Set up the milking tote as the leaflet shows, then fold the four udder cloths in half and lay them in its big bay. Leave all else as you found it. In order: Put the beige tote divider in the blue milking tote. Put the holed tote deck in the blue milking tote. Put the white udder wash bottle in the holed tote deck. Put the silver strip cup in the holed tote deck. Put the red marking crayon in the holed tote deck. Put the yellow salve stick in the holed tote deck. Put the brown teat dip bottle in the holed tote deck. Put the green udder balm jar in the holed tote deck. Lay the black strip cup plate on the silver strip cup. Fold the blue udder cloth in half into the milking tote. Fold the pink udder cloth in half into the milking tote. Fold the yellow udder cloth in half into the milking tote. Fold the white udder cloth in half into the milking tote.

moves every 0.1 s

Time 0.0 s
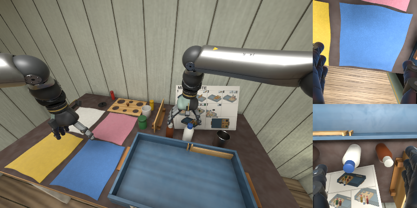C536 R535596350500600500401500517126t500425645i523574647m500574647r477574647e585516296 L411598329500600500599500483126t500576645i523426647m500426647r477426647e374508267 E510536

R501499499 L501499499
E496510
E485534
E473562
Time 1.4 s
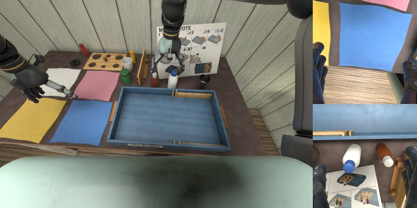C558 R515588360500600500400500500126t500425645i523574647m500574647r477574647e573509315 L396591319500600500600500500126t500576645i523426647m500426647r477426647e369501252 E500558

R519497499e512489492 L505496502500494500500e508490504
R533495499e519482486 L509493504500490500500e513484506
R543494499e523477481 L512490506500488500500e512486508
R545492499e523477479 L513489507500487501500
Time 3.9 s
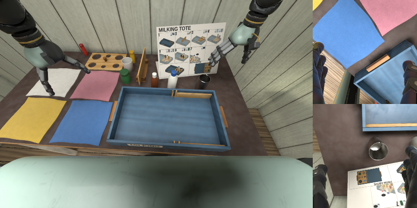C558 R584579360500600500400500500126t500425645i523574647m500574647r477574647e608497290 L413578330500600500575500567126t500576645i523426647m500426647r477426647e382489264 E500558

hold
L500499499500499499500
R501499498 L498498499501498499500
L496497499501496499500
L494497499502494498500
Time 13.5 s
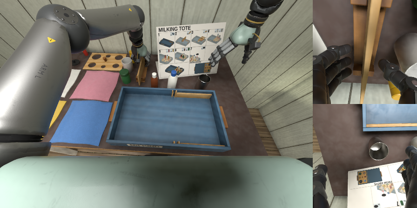C558 R584579359500600500400500500126t500425645i523574647m500574647r477574647e608497289 L477619409502597524400500509044t500532645i523470647m500470647r477470647e445531323 E500558

hold
hold
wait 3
L498499498
hold
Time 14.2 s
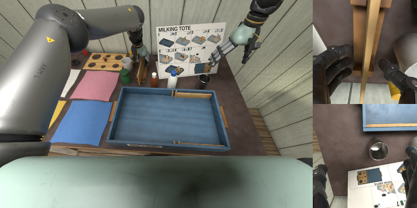C558 R584579359500600500400500500126t500425645i523574647m500574647r477574647e608497289 L477619409502597524400500509044t500532645i523470647m500470647r477470647e445531323 E500558

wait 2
Lt500497500i500503500m500503500r500503500
Lt500495500i500505500m500505500r500505500
hold
Lt500495500i500505500m500505500r500505500
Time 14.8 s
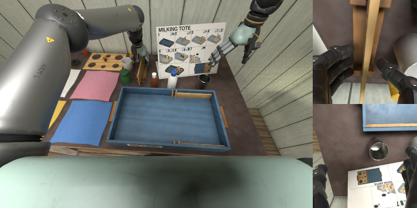C558 R584579359500600500400500500126t500425645i523574647m500574647r477574647e608497289 L477619409502597524400500509036t500528645i523474646m500474646r477474646e445531323 E500558

Lt500495500i500505500m500505500r500505500
Lt500495500i500505500m500505500r500505500
Lt500495500i500505500m500505500r500505500
Lt500495500i500505500m500505500r500505500
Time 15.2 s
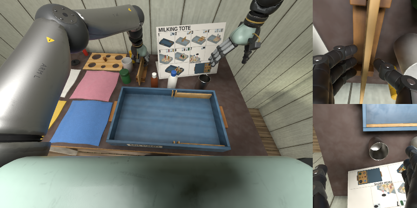C558 R584579359500600500400500500126t500425645i523574647m500574647r477574647e608497289 L477619409502597524400500509025t500523645i523480646m500480647r477480647e445531323 E500558

Lt500495500i500505500m500505500r500505500
Lt500495500i500505500m500505500r500505500
Lt500495500i500505500m500505500r500505500
Lt500495500i500505500m500505500r500505500
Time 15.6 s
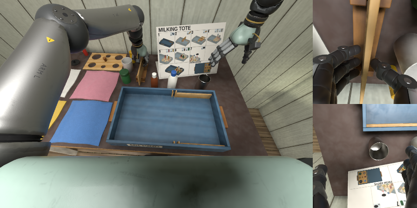C558 R584579359500600500400500500126t500425645i523574647m500574647r477574647e608497289 L477619409502597524400500509014t500517645i523485647m500485647r477485647e445531323 E500558

Lt500495500i500505500m500505500r500505500
Lt500495500i500505500m500505500r500505500
Lt500495500i500505500m500505500r500505500
Lt500495500i500505500m500505500r500505500
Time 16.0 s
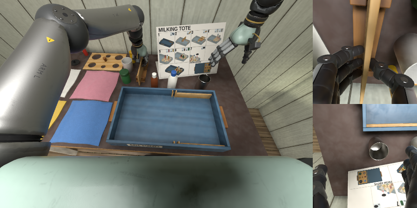C558 R584579359500600500400500500126t500425645i523574647m500574647r477574647e608497289 L477619409502597524400500509005t500513645i523491647m500491647r477490647e445531323 E500558

Lt500499500i500501500m500501500r500501500
Lt500488494i500506497m500506497r500506497
Lt500477487i500512494m500512494r500512494
Lt500469481i500516492m500516492r500516492
Lt500471482
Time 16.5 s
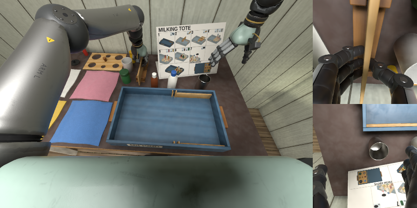C558 R584579359500600500400500500126t500425645i523574647m500574647r477574647e608497289 L477619409502597524400500509002t500511644i523492646m500492646r477491646e445531323 E500558

Lt500471482i500516492m500516492r500517492
hold
hold
L498495498
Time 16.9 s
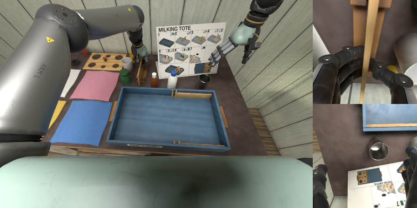C558 R584579359500600500400500500126t500425645i523574647m500574647r477574647e608497289 L477619409502597524400500509001t500511644i523492646m500492646r477491646e445531323 E500558

L498490498
L499483498
L499478498
L499475497
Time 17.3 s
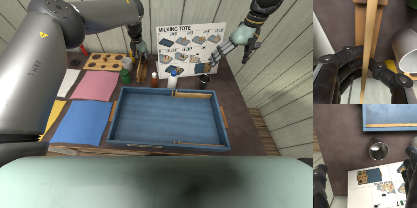C558 R584579359500600500400500500126t500425645i523574647m500574647r477574647e608497289 L477611409502597524400500509001t500511644i523492646m500492646r477491646e445528322 E500558

L499472496
L500463492
L499457485
L499464471
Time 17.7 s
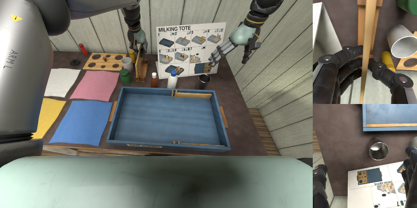C558 R584579359500600500400500500126t500425645i523574647m500574647r477574647e608497289 L477596405502597525400500509001t500511644i523492646m500492646r477491646e442518320 E500558

L499478457
L499490450
L499498449
L500501449e472491490
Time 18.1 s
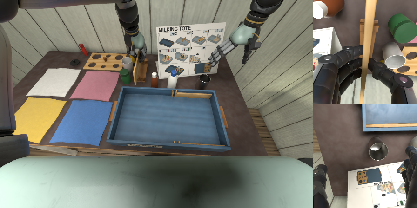C558 R584579360500600500400500500126t500425645i523574647m500574647r477574647e609497289 L477592384502597525400500509001t500511644i523492646m500492646r477491646e425510315 E500558

L502501449499499500500e477492490
L502500448e479494490
L501500448e482493490
L500499449e487485487
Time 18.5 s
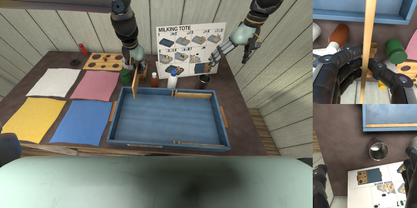C558 R584579360500600500400500500126t500425645i523574647m500574647r477574647e608497289 L478593362502597525400500508001t500511644i523492646m500492646r477491646e414506310 E500558

L500499448e490485487
L501499447499499500500e491490489
L501500449e493495492
L501501450e494495494
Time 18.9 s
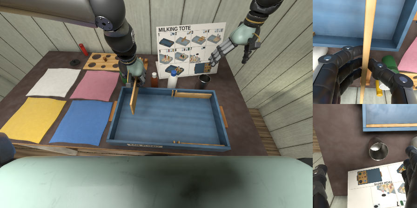C558 R584579360500600500400500500126t500425645i523574647m500574647r477574647e608497289 L478593340502597525400500507001t500511644i523492646m500492646r477491646e409500304 E500558

L503501450e498494495
L512500452e511492499
L523500458e526491504
L537501470
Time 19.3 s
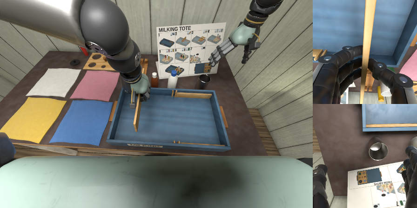C558 R584579360500600500400500500126t500425645i523574647m500574647r477574647e609497290 L485593321501597525400500507001t500511644i523492646m500492646r477491646e414497304 E500558

L547502482
L552502488
L552501490500500500500e556497506
L551500490
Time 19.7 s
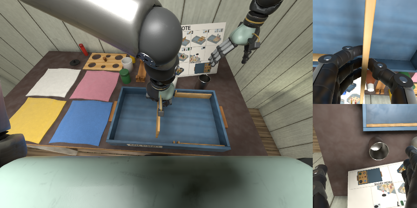C558 R584579360500600500400500500126t500425645i523574647m500574647r477574647e608497289 L507594316501597525400499507001t500511644i523492646m500492646r477491646e437495307 E500558

L548501491
L542505493t500472483m500517492
L534508495
L519509497
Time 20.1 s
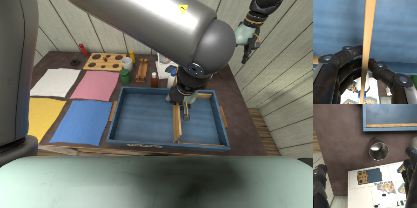C558 R584579360500600500400500500126t500425645i523574647m500574647r477574647e608497289 L524597314501597524400499507001t500511644i523492646m500492646r477491646e456497308 E500558

L505508499
hold
L498500499
hold
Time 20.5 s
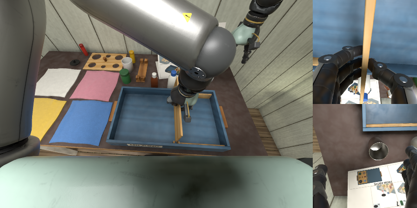C558 R584579360500600500400500500126t500425645i523574647m500574647r477574647e608497289 L525599314501597524400500507001t500511644i523492646m500492646r477491646e458498308 E500558

hold
hold
hold
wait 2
L499499500
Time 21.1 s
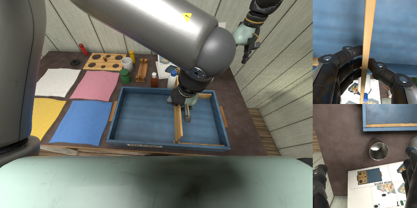C558 R584579360500600500400500500126t500425645i523574647m500574647r477574647e608497289 L525599314501597525400500507001t500511644i523492646m500492646r477491646e458498308 E500558

hold
L499499499
hold
L499500499
L498501499500500498500
L498503499500500497500e493502503
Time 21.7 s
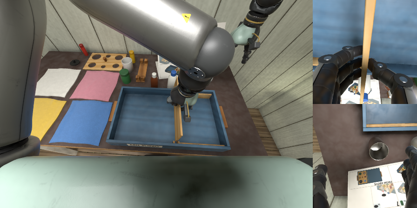C558 R584579360500600500400500500126t500425645i523574647m500574647r477574647e608497290 L525599314502597525400501507001t500511644i523492646m500492646r477491646e457499309 E500558

L498506499500500495500e491504504
L498506499500500495500
L498504499500500496500
hold
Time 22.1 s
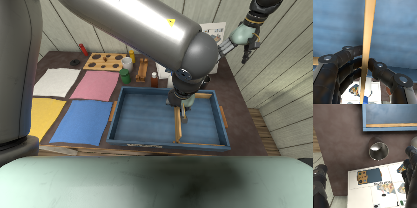C558 R584579360500600500400500500126t500425645i523574647m500574647r477574647e608497289 L525602314508597524400507507001t500511644i523492646m500492646r477491646e454500311 E500558

L499500499
hold
hold
hold
L498501499
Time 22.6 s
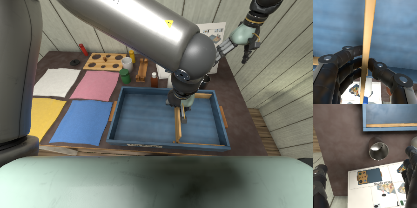C558 R584579360500600500400500500126t500425645i523574647m500574647r477574647e608497289 L525602314509597524400507507001t500511644i523492646m500492646r477491646e453500311 E500558

L498503499t500473484r500518491
L499505499
L499507499
L499508499
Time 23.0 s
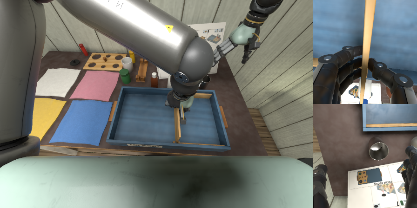C558 R584579360500600500400500500126t500425645i523574647m500574647r477574647e608497289 L524605314509597524400507507001t500511644i523492646m500492646r477491646e454502312 E500558

L499508499
L499511499
L499514499
L499515499
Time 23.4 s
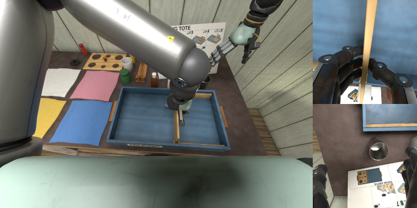C558 R584579360500600500400500500126t500425645i523574647m500574647r477574647e608497289 L525610314509597524401507507001t500511644i523492646m500492646r477491646e455505313 E500558

L499514499
L498514498
L498514498
L498511499
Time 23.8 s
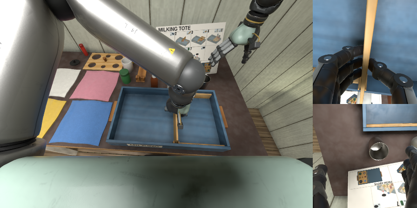C558 R584579360500600500400500500126t500425645i523574647m500574647r477574647e608497289 L524616314509597524401508507001t500511644i523492646m500492646r477491646e457510315 E500558

L498507499
L498502500500500500500
hold
hold
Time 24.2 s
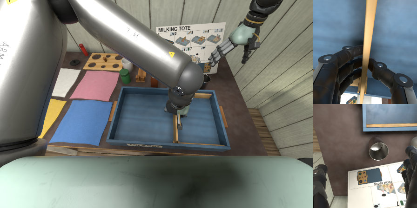C558 R584579360500600500400500500126t500425645i523574647m500574647r477574647e608497290 L525618314509597524401508507001t500511644i523492646m500492646r477491646e457511316 E500558

L498502499e502499499
L498503499
hold
L498504499
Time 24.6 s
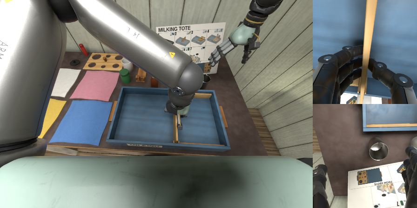C558 R584579360500600500400500500126t500425645i523574647m500574647r477574647e608497290 L525618314509596525401508507001t500511644i523492646m500492646r477491646e458510315 E500558

L498505499
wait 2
Lt500486494i500509497m500509496r500510496
L498505499t500501500i500501500m500501500r500501500
Li500499500m500499500r500499500
hold
L498502500t500500499i500500499m500499500r500500499
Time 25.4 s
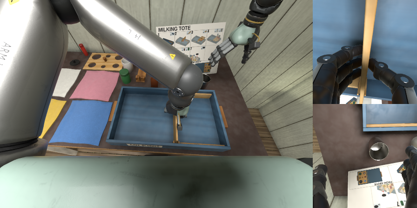C558 R584579360500600500400500500126t500425645i523574647m500574647r477574647e608497290 L524619314509597524401507507005t500513644i523490647m500490647r477489647e458511315 E500558

Lt500501500i500499500r500499500
Lt500505500i500495500m500495500r500495500
Lt500511501i500490500m500490500r500490500
Lt500513500i500487499m500486499r500487499
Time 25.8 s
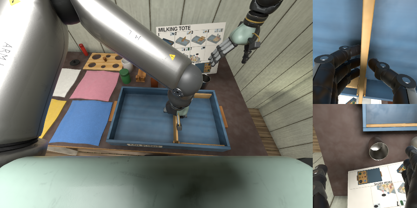C558 R584579360500600500400500500126t500425645i523574647m500574647r477574647e608497289 L524620314509597524401507507013t500517644i523485646m500485647r477485647e458511316 E500558

Lt500512501i500488500m500488500r500488500
Lt500507500i500493500m500493500r500493500
hold
hold
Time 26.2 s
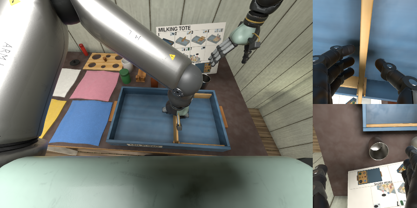C558 R584579360500600500400500500126t500425645i523574647m500574647r477574647e608497289 L524620314509597524401507507035t500527645i523475646m500474647r477474646e458511315 E500558

hold
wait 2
R499499496500497500500t500501500i500499500m500499500r500499500 L500490499
R499499492500493500500 L499479500
R499499488500489500500t500503501 L497466501
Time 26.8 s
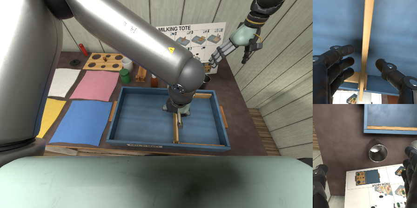C558 R584579358500600500400500493126t500426645i523573647m500573647r477573647e609497288 L524614314509597524401508507035t500528645i523474646m500474647r477474646e457508314 E500558

R500499485500486500500t500511504i500494502m500494502r500494502 L493458502t500502500i500498500m500498500r500498500
R500499483500483500500t500502500i500497500m500497500r500497500 L483458508e470476490
R499499483500483500500t500502500i500499500m500499500r500499500 L472465514i500498500m500498500e461480491
R499499483500483500500t500511502i500495501m500495501r500495501 L464470518t500503500i500497500m500497500r500497500e455486492
